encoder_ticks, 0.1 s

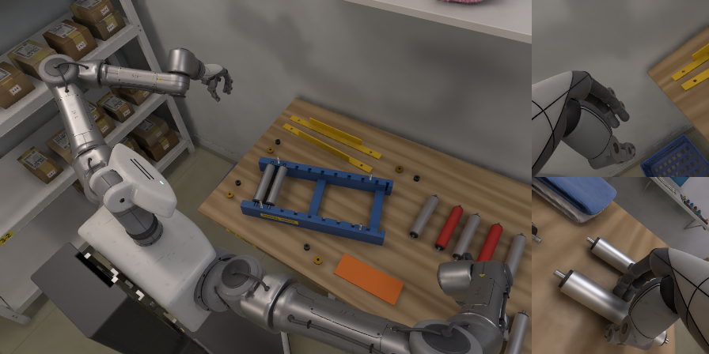R joints 91 102 -124 94 -115 62 -70, 427 -701 19, 0 0 -100, 1 -100 0, 41, tips 14 22 134, 25 79 135, 7 80 135, -11 43 71. L joints 102 87 -101 126 67 -56 70, 621 322 222, 0 0 -100, -100 0 0, 30, tips 15 -27 134, 26 -74 135, 7 -74 135, -11 -43 71. Torso joints 632. Base. Camera -41 -505 1103, 41 43 -80, 59 -80 -12
3083,3212,641,3114,744,2756,1255,41,14,22,134,25,79,135,7,80,135,-11,43,71,3209,3042,902,3485,2815,1411,2843,30,15,-27,134,26,-74,135,7,-74,135,-11,-43,71,632,0,0,2048

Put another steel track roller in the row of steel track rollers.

3092,3222,648,3119,746,2770,1243,42,14,22,134,26,79,135,7,80,135,-11,43,71,3209,3042,902,3485,2815,1411,2843,31,15,-27,134,26,-74,135,7,-74,135,-11,-44,71,632,0,0,2048
